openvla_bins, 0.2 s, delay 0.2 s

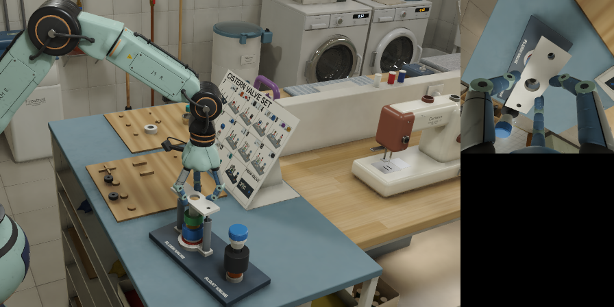R -80 103 1348, -10 88 47, 76 -23 60, 47, tips 0 -39 147, 23 17 144, -22 17 144. Base. Camera 902, 6 -87 -48

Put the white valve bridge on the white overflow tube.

128 130 129 128 128 128 58 128 128 128 128 128 128 128 128 128 128 128 128
